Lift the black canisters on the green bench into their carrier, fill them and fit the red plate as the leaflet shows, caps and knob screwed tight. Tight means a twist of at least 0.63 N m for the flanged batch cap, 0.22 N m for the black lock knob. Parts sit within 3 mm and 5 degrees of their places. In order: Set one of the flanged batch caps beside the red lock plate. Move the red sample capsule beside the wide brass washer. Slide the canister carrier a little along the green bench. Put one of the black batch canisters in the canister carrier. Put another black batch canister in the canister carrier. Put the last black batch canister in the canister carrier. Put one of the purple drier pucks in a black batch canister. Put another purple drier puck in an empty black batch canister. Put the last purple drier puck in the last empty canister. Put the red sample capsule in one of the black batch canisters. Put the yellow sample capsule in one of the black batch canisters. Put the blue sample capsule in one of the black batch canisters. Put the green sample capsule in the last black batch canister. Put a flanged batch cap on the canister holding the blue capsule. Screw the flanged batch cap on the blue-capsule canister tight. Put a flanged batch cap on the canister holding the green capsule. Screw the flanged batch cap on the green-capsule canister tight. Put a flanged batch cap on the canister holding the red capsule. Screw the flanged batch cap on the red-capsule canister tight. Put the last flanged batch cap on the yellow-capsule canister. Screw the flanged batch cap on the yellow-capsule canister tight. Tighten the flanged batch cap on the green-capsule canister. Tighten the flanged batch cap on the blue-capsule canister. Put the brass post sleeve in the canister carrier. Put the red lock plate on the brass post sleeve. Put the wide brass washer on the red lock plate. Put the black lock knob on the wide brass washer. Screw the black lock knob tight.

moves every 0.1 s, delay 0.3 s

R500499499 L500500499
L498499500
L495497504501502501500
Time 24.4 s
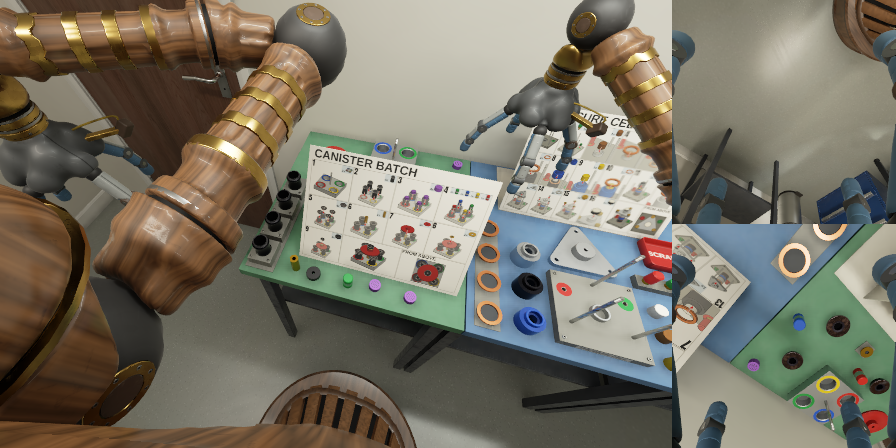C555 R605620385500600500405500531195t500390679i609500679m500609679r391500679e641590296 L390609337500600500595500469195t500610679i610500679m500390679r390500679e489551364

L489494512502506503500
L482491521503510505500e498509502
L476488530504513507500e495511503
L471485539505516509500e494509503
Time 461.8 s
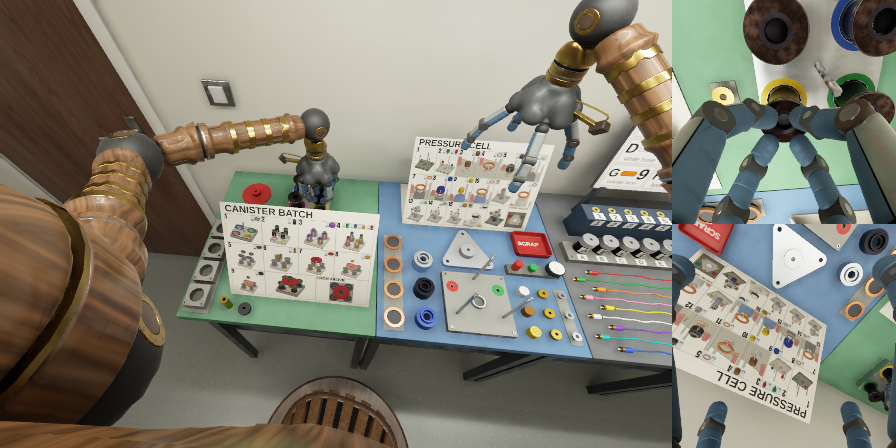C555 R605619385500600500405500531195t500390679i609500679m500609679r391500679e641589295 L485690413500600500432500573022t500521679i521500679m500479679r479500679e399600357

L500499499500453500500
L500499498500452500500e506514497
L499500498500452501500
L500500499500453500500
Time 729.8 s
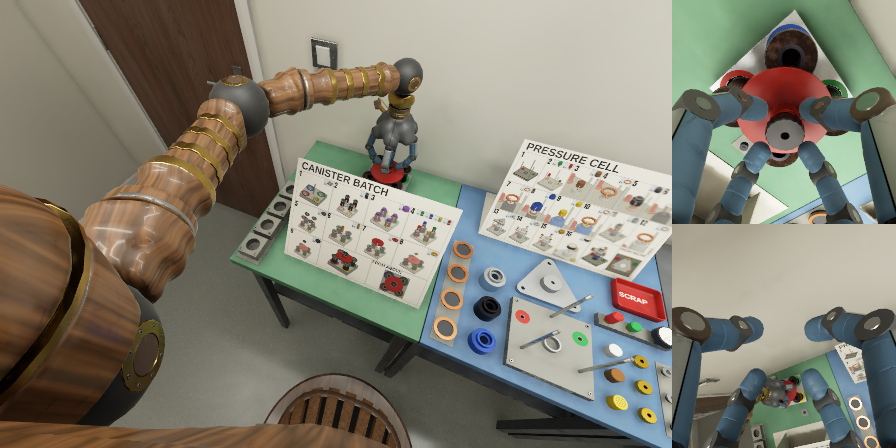C555 R614489380524564573498575434060t500460679i539500678m500540679r461500679e647508264 L542666427500600500518500598047t500533679i534500679m500467679r467500679e453580372

L499499499500454500500
L499499499500454500500
L499500499500454500500e505504498
L499499499500454500500
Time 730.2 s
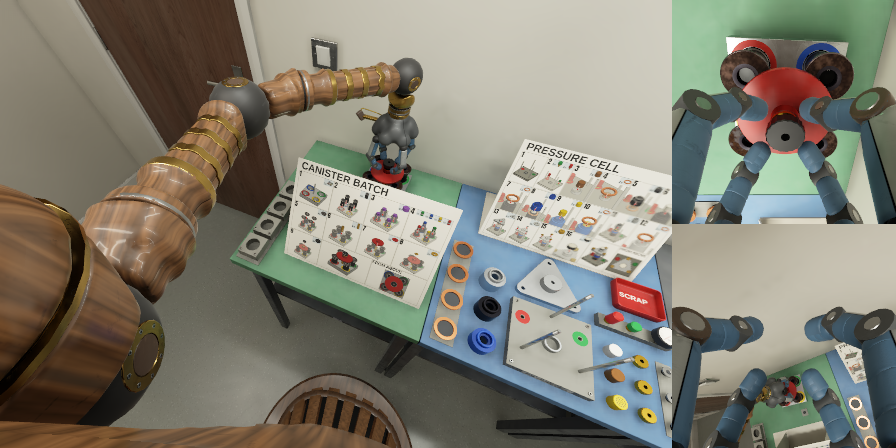C555 R614489380524564573498575434060t500460679i539500678m500540679r461500679e647507264 L542666427500600500449500586047t500533679i534500679m500467679r467500679e453581372

L499498499500454500500e506503499
L499499499500454500500
L499499499501454500500e504516496
L499499499500454500500e505522494
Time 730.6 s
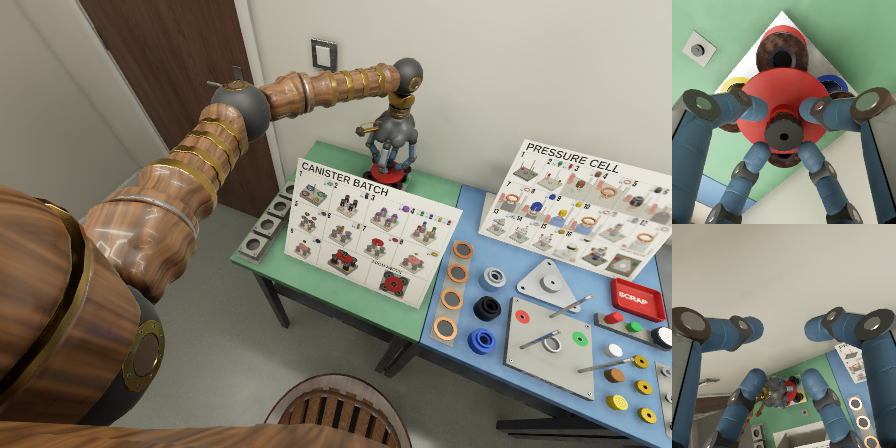C555 R614489380524564573498575434060t500460679i539500678m500540679r461500679e647508264 L542666427500600500405500531047t500533679i534500679m500467679r467500679e454582371

L498500499500454500500
L498500499500454500500
L499500499500454500500e506505498
L499500498500454500500
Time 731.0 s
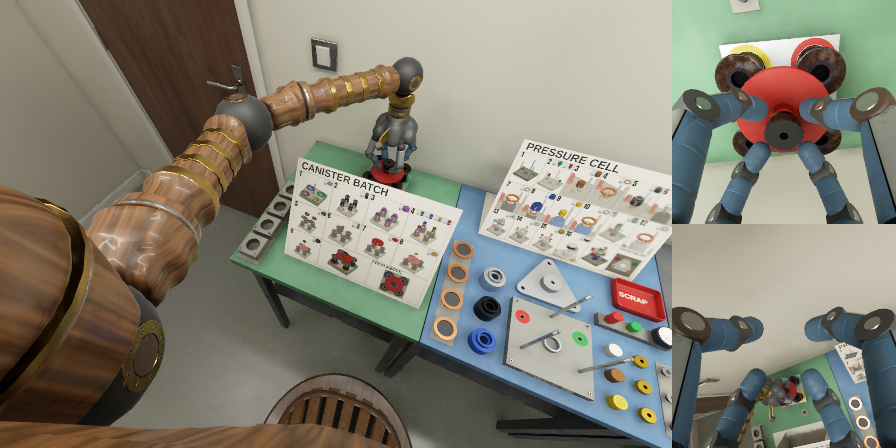C555 R614489380524564573498575434060t500460679i539500678m500540679r461500679e647507264 L542666427500600500408499460047t500533679i534500679m500467679r467500679e454589370

L499499499500454500500
L499499499500454500500e506505498
L499499499500454500500
L498499499500454500500
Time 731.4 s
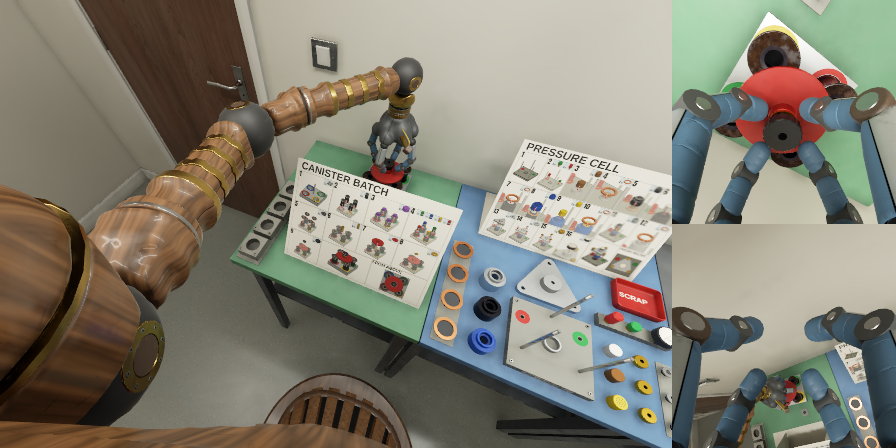C555 R614489380524564573498575434060t500460679i539500678m500540679r461500679e647507264 L542666427500600499457499410047t500533679i534500679m500467679r467500679e454592369

L498499499500454500500e504506497
L499499499501454500500
L499499499501454500500e505505498
L499500498500455500500
